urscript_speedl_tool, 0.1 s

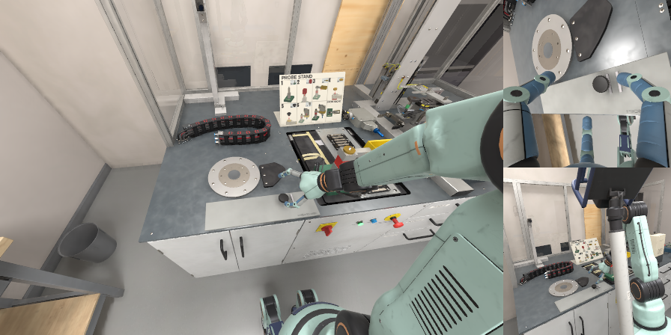R 148 521 364, -46 79 41, 59 61 -53, 102, tips 0 -61 148, 50 29 148, -50 29 148. Base. Camera 1497, 0 74 67, 100 0 0

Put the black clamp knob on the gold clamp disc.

speedl(in_tool([0.000, 0.000, 0.000, 0.00, 0.00, 0.00]), a=5)
rq_move(0)
set_thumb([0.000, 0.000, 0.000])
set_index([0.000, 0.000, 0.000])
set_middle([0.000, 0.000, 0.000])
set_base([0.000, 0.000, 0.00])
